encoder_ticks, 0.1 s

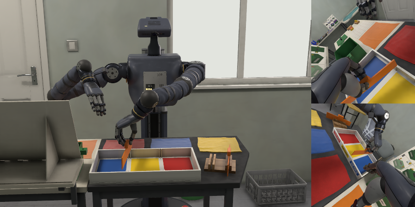R joints 9 68 20 141 86 -90 17, 361 -283 203, 0 0 -100, 87 50 0, 96, tips 15 -12 123, 21 106 124, 4 106 125, -13 107 122, -28 104 102. L joints 85 -16 -71 21 105 -82 -71, 599 -143 126, -3 0 -100, 26 97 -1, 8, tips 15 -33 124, 20 -56 124, 6 -55 125, -12 -53 121, -28 -54 109. Torso joints 680. Base. Camera 2064 -86 661, -97 4 -25, 5 100 -1
2145,2819,2279,3655,3024,1022,2246,96,15,-12,123,21,106,124,4,106,125,-13,107,122,-28,104,102,3019,1869,1243,2284,3243,1120,1240,8,15,-33,124,20,-56,124,6,-55,125,-12,-53,121,-28,-54,109,680,0,0,2048

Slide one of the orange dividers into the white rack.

2146,2820,2278,3656,3023,1023,2246,96,15,-12,123,21,106,124,4,106,125,-13,107,122,-28,104,102,3012,1890,1235,2332,3232,1142,1284,0,12,-62,111,20,-44,118,5,-43,119,-11,-47,119,-28,-54,109,680,0,0,2048
